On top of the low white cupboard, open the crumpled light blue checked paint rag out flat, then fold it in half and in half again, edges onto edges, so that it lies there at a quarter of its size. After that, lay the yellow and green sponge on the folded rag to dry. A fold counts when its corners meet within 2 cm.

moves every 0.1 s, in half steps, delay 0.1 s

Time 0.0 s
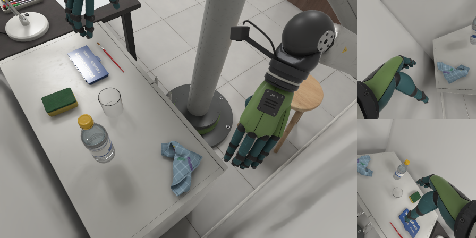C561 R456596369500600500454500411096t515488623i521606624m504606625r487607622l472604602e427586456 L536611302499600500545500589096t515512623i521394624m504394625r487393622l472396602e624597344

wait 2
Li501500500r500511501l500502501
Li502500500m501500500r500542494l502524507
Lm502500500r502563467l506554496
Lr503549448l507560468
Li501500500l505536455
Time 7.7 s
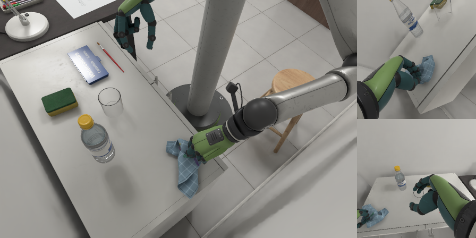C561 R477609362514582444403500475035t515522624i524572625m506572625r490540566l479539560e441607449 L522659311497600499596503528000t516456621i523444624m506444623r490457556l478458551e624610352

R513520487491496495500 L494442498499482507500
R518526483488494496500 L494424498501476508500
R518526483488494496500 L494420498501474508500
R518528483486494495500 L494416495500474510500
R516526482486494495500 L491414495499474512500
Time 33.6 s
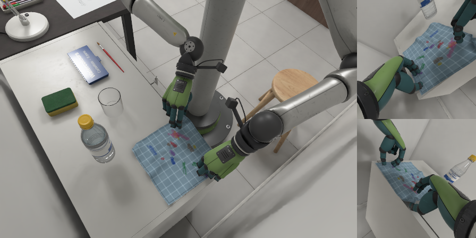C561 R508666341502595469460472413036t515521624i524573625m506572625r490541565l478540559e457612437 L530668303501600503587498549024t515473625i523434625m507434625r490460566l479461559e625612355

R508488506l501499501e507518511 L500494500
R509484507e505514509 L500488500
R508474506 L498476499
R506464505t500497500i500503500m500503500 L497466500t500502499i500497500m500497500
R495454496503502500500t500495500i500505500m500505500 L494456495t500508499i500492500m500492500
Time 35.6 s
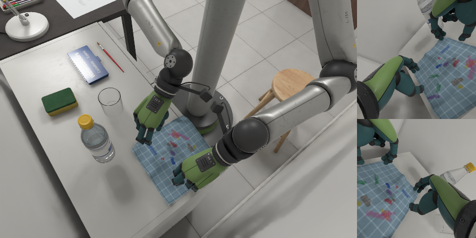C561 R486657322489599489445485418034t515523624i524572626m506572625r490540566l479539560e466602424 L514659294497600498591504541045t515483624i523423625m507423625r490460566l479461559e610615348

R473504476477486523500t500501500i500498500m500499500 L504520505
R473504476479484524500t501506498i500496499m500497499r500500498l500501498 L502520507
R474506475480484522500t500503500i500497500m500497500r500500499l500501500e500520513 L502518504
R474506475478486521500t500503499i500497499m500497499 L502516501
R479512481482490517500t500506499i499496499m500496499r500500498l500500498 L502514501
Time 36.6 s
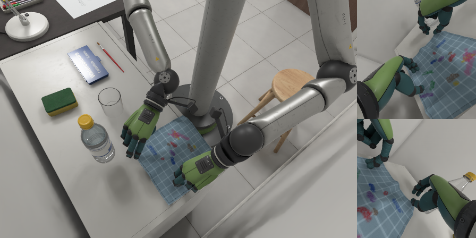C561 R475664311466586461470450419013t515533624i524561625m506562625r490540566l479539559e468610428 L515667295497600498591504541045t515483624i523423625m507423625r490460566l479461559e610617350

R507520498 L507508498
R515506494 L515506494
R516502492 L519506492t500501500
R516502492t501497501 L519506492
R511502496t501496501 L514506495t499503500
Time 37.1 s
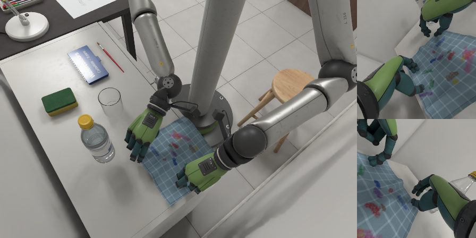C561 R477667310466585460470450419012t514535624i524562626m506562626r490540566l479539559e473611426 L518668294497600498591504541043t516482624i523423625m507423625r490460566l479461559e611617351

hold
Lt499504500
Rt502495501
hold
R495502504 Lt499504501
R488502509t502495502
R483504512t501494502
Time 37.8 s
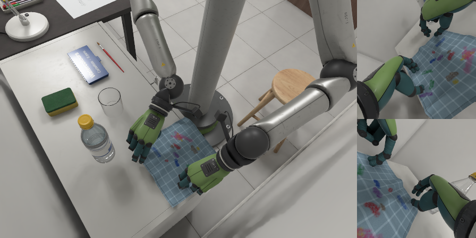C561 R478667310466585460470450419013t515534624i524562626m506562626r490540566l479539559e474611426 L519668294497600498591504541045t515483624i523423625m507423625r490460566l479461559e612616351

R483504512t500494501
R483506512500500500500t499493501
R483506512t498493501
R488508509t497493501
R493510502
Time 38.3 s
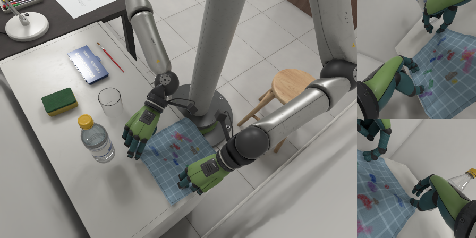C561 R475667313467585460470450419013t518534624i524562626m506562626r490540566l479539559e469612429 L519668294497600498591504541046t515484624i523423625m507423625r490460566l479461559e612616351

Rt496492502
Rt496492502
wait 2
Rt496491501
R495506504 Lt500503500
R499488504
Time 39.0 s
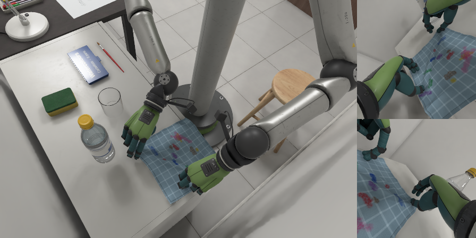C561 R475667313467585460470450419013t516534624i524562626m506562626r490540566l479539559e469612429 L519668294497600498591504541046t515484625i523423625m507423625r490460566l479461559e612616351

R506470505501502498500t497488502i500502500m500502500e482486501
R521466509509506492500t499489500i500508499m500508499
R533476516519510482500t502491499i500513499m500513499
R543486523524512476500t503494499i500513500m500513500
R544490524524514476500
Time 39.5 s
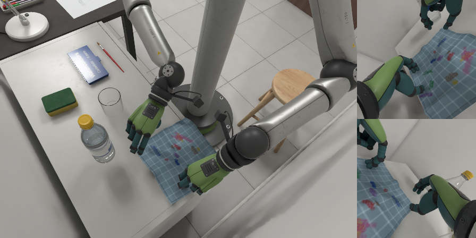C561 R480661316473591469461461417039t514518625i524572625m506572625r490540566l479539559e467610429 L519668294497600498591504541046t515484624i523423625m507423625r490460566l479461559e612616351

R547492524524514476500e512488484
R547492524525514474500e509474479
R544492524525514474500e510478480
R543494523524514476500e512480481
R526496515514508485500e507486488
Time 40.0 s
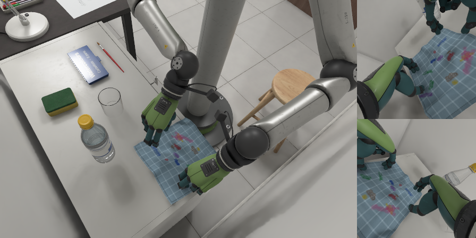C561 R493660324494600493444491417046t515516624i524577626m506577625r490540566l479539559e470606425 L519668294497600498591504541046t515484624i523423625m507423625r490460566l479461559e612616351

R509498505506502495500
hold
Lt500502500
R498502499 L502504501
R499510502 L502496501t500501501
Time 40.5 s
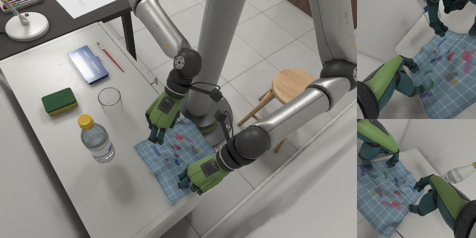C561 R496659326498600498442497418046t515516624i524577626m506577625r490540566l479539559e471604423 L519668294497600498591503541046t515484624i523423625m507423625r490460566l479461559e612616351

R502518504 L502488501
R504524505 L504478505
R504522505 L504478508t500499499
R502512504 L502486507
Lt500499499
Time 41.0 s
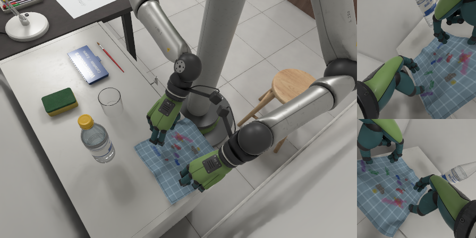C561 R496664327498600498442497418046t515516624i524577626m506577625r490540566l479539559e471606424 L519664295497600498591504541046t515485625i523423625m507423625r490460566l479461559e614615350

Lt500499500
hold
R500504500500502500500 L500502500
R498522499500504500500 L498520499500502500500
R497536498500506500500 L498534499500504500500
R497528498500506500500 L498526499
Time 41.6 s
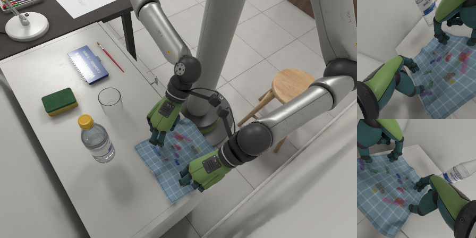C561 R496667327498600498441497420046t515516624i524577626m506577625r490540566l479539559e473607424 L519667295497600498591504540045t515483624i523423625m507423625r490460566l479461559e614615350

L500510500
Rt501501500
R497508500499500502500
hold
hold
Rt501503500i500498500m500498500 Lt500497500i500502500m499502500
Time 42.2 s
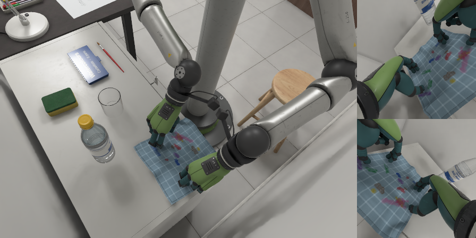C561 R496668326498600498439497421047t514515624i524577626m506577625r490540566l479539559e474608424 L519668295497600498592503540046t515484624i523423625m507423625r490460566l479461559e613616351

Rt501504500 Lt500496500i500501500r500500499
Rt501509499i500496499m500496499r500500498l500501498 Lt500498500i500501500r500499500
Rt502514498i499494499m500494499r500500497l501500497 L500508500t500496500i500501500m500501500
Rt501511499r500500497l501501497 Lt501491499i500504500m500503499r500500497l500500498
R500508500t501510498i500494499m500495499r500500497l501501497 Lt500496500i500503500m500503500r500501500l500500501
Rt500508499i500494499m500495499r500500497 Lt500496500r500501500l501500500
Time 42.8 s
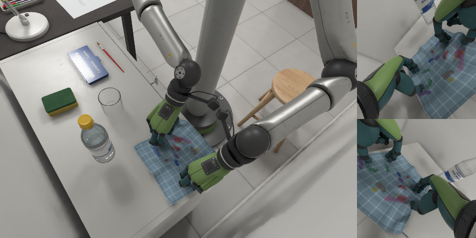C561 R496669326498600497439497421028t516527623i523570625m506570624r490540563l479540556e474608424 L519668295497600498592503540037t515479624i523427625m506427624r490460565l479461558e613616351

Rt500503500i500497500m500497500r500500497l500500498 Lt500501501r500500502l500500501
Rt500498502r500500497l500500498 Lt500497500i500502500r500499500
Lt500499500i500501500m500501500r500499500
Rt500495502i500501501m500501501r500500501l500500501 Lt500498500
Rt500493502i501503501m500502501l500499504 Lt501493499i500502500m500503500r500500499l501500499
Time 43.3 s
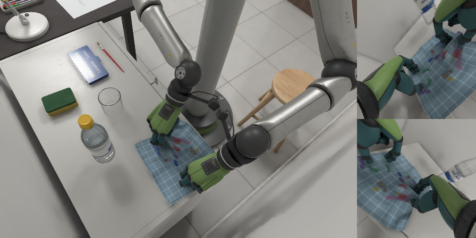C561 R496669326498600497439496421019t516533623i523566624m506567624r490540559l479540553e475608424 L519668295497600498592503540034t515478624i523429625m506428625r490460566l478461559e613616351

R499508502t499491502i501503501m500503501r500501505l500499503 Lt500499500i501500500m501500500r500500501l501500500
R499508502t499491502r500500504 Lt500495499i500503499m500502499r500500499l500500499
Rt499490502i500502500r500500504l500500502 Lt500501500i500501500m500500501r500500501l500500501
Rt500494501i500499500m500498500r500500503l501500503 Lt500498500m500501500r499500500l500501500
Rt500494501l501500502 L500508500t500501501m500501501r500500501l500500501
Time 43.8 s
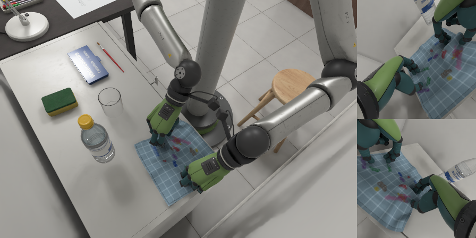C561 R496669326498600497439496421025t515530623i524570625m506570625r490540565l478539557e474608424 L519668295497600498592503540029t515474623i524431625m506430625r490460566l479461559e613616351

Rt500499501m500499500 Lm500501500
Rt500504500i500497499m500498499r500500498l500500499 Lt501494499i500503499m500504499r500500499l500499499
Rt500505499i499496499m500497499r500500497l500500497 L502510501t501488498i499506499m500506498r500500497l501500497
Rt500503499m500498499 Lt501487497i499506499m500506498l501500497
Rt500501500i500499500r500500497l501500498 Li499505500m500505499r500500497l501500497
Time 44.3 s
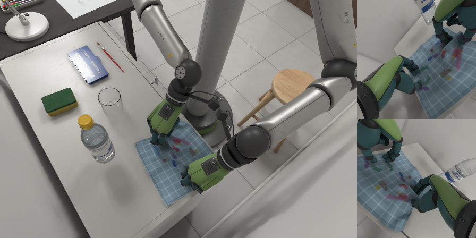C561 R496669326498600497439497421017t515533623i523565625m506566624r490540564l479539557e475608424 L519668295497600498592503540016t516467622i523435624m506436624r490460564l479461558e613616351

Rt500498501i500501500m500501500r500500497l500501498 Lt500498500i500503500r500500497
Rt500497502m500502501r500501498l500501499 Lt500503502i501501501m500500501r500500497l500500498
Rt500498501m500500501r499501500 L502506501m500500501r500500497l500500498
Rt500503500i500498500m500497500r499501500 Ll500500498
R499510502t501508498i500495499m500494498r500501498l500501499 Lt499500500i500501500m500502500r500499499l500499499
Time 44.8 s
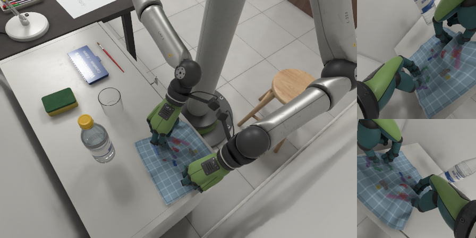C561 R496669326498600497439496421017t515534623i523565625m506566625r490541561l479540555e474608424 L519668295496600498592504540010t516464623i523439625m506438624r490460560l479460554e613616351

Rt501509497i500494499m500495498l500501498 L502508501t500499500i500502500m500502500r499499499l500499499
Rt501507498i500495499m500496499r500501497 Lt500497500m500503500r499499499l500499499
Rr500501497l500501498 Lt500493498i499504499m500504499r500499499l500499499
R499508502t500502500i500498500m500498500l500501498 Lt500492498i499505499m500505499r500499498l500499499
Rt500502500i500498500m500498500r500501498 L502508501t500493498m500504499l500499499
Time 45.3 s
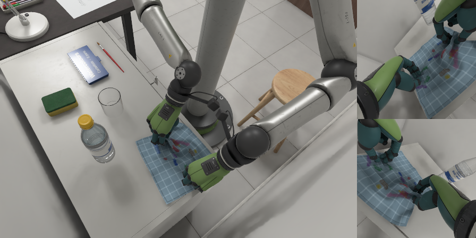C561 R496669326498600497439496421001t516543621i523558623m506560623r490543557l478542552e475609424 L519669295496600498592504540001t516459622i523442624m506443624r490459558l478459552e613616351

Rt500502500 Li500503500m500503499r500499498
R500498503t500503499i500498500m500498500 L502500501t500496499m500503499l500500499
R500484503 L502484501i500503499r500499499
R500470500t500503499i499497499m500498499 L500470500t501495498i500504499m500503499
R500462500m500498499e486482495 L500460500m499504499
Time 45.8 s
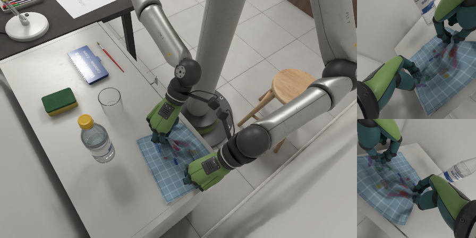C561 R496667326498600497439496421000t516544621i523558624m506558623r490543556l478542551e474608424 L519666295497600498592504540000t516456621i523445624m506445623r490457556l478458551e614616351

R498470499t500504499 L500470500
R498484499i500497500 Lt500494498
hold
R500500500m500497500 L500500500i499504499
Rt501505499i499496499
L500508500501500498500
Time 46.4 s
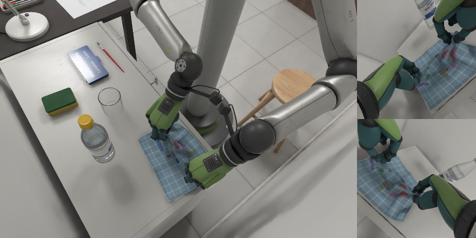C561 R496662326498600497439496421000t516544621i523557624m506557624r490543556l478542551e472606423 L519661295497600498592504540000t516457622i523445624m505447624r490457556l478458551e614614349

Ri499496499m499497499 L500524500502498497500m500503499
Rt501506498i500495499m499496499 L500528500501496498500t500496499i500501499m500501499r500500501
L500516500t500508502i501492501m501491501r500501504l500500501
Ri499494498m500496498 Lt499522502i501482501m501480501r500502508l501501504
Rt501507497m500496498 Lt499526502i500481501m501480501r500501506l501502505
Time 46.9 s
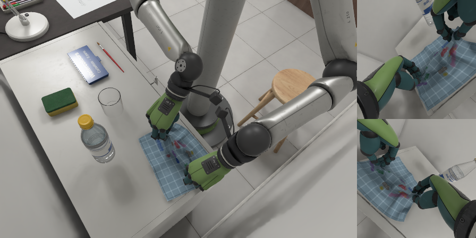C561 R496662326498600497439496421000t516544622i524556625m506556624r490543556l478542551e472606423 L519666295498600499591502541004t516460623i524441625m506441624r490458558l478458552e613615350

Li500486500m500486501r500500502
Lr500500502
Lm500497500l500500502
hold
Lr500500502l500500502
Lr500501501
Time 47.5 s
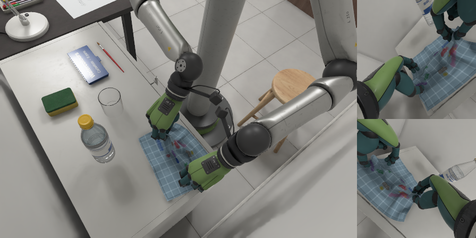C561 R496662326498600497439496421000t516544622i523556625m506556624r490543556l478542551e472606423 L519666295498600499591502541045t515483624i524423625m506423625r490459565l478460558e613615350

L498498499r500501501
L495494496l501500501
L494492495
L494490495
L495492496
L497496498l500501500
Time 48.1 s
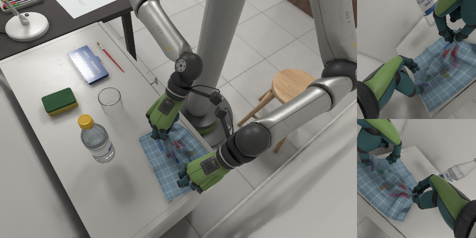C561 R496662326498600497439496421000t516544622i523556625m506556624r490543556l478542551e472606423 L518664294498600499591502541046t515483624i524423625m506423625r490460566l479460559e612615349

hold
hold
hold
L497510500t500498500i500501500m500501500
L494520498t501493500i499503500m500503500r500500499l500499499
L494526495t500498500i500501500m500501500r500499500l500499500
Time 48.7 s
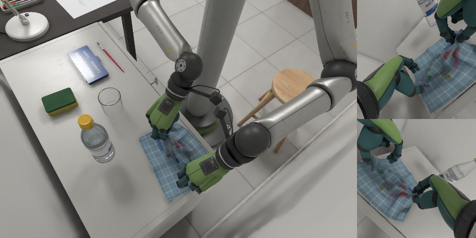C561 R496662326498600497439496421000t516544622i523556625m506556624r490543556l478542551e472606423 L518664294498600499591502541045t515483624i524423625m506423625r490460566l479461559e612615349

L495524496t500501500l500500501
L497514500r500500501
L500508500
hold
hold
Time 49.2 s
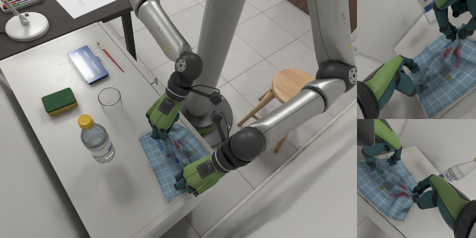C561 R496662326498600497439496421000t516544622i523556625m506556624r490543556l478542551e472606423 L516668293498600499591502541042t515481624i524424625m506424625r490460566l479461560e609617350

Lt500499500i500502500m500502500
Lt500496500r500500499l500500499
Lt500490499i499505499m500504499r500500497l501500497
Lt501485498i499507499m500506499
L500508500t501487498i499506499m500506499r500500497l501499497
L500508500t501490498i500505499m500506499r500500497l501500497
L502508501t500497500i500504500r500500497l500500498
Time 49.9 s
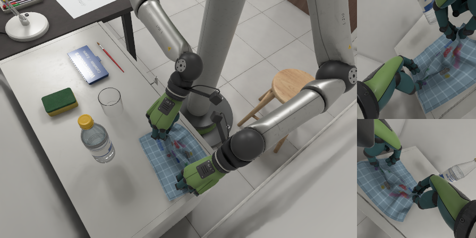C561 R496662326498600497439496421000t516544622i523556625m506556624r490543556l478542551e472606423 L516668293498600499591502541023t516469622i523431624m506431624r490460563l479461557e609617350

Lt500501501i500502501m500501501r500500497l500500498
Lt499504501r500500497l500500498
hold
Lt500504501i501499500r499500501l500500501
Lt500505502i501497501m500499501r499500507l500500506
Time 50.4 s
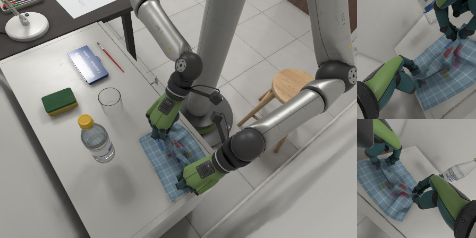C561 R496662326498600497439496421000t516544622i523556625m506556624r490543556l478542551e472606423 L516668293497600499591503541019t515468623i523434625m506434624r491460559l479461553e609617350

Lt500506502i501499501r500500505l500500504
L503510502t499504502m500501501r500499505l500500504
Lt500501500m500501500r500499502
L503512502t500494499i499503499m500504499r500499499l501500500
Lt501489497i499506499m500506498r500500497l501500497
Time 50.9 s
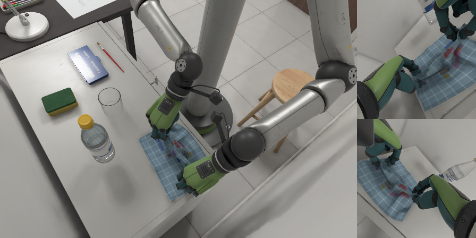C561 R496662326498600497439496421000t516544622i523556625m506556624r490543556l478542551e472606423 L516668293497600499591503541020t515469624i524434625m506434625r490460566l479461559e609617350

Lr500500497
Lt501492498i500504499m499504499r500500497l500500497
Lt500495499i500503499r500500497
Lm500503499r500500497l500499498
L502510501t500497499i500502500r500500497l501499498
